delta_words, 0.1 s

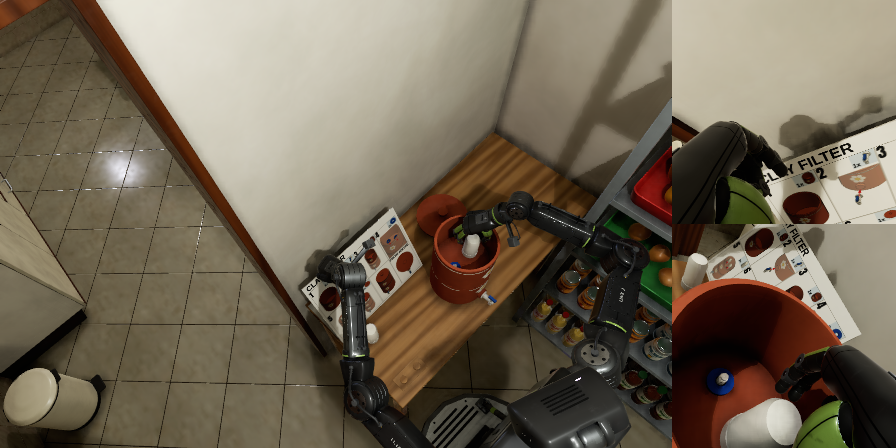R 265 1366 648, 0 100 0, -100 0 9, 56, tips 14 10 124, 24 81 125, 6 82 125, -9 40 63, -21 39 56. L -150 1276 518, 12 99 7, 80 -5 -60, 30, tips 15 -16 124, 15 -77 125, 7 -44 74, -10 -40 66, -21 -39 59. Base. Camera 1645, -11 88 47, 99 13 0

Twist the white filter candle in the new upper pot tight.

R down 1 away 1 ccw 25 close 1t500501500i500500500m500500500r500500502l501500502 L right 0 close 1t500500500i500500500m500500500r500499499l499500500 B500500500
